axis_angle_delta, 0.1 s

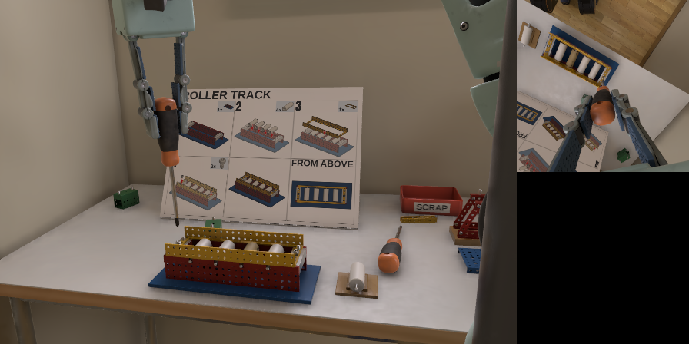R 468 270 252, 7 -3 -100, -31 95 -5, 31. Base. Camera -208 274 347, 95 -19 -26, -21 -98 -3

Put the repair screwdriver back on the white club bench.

position: 0.1 1.7 3.1; rotation: -0.31 -0.92 -0.23 6.3; gripper: 2.2
base: 0.0 0.0 0.0
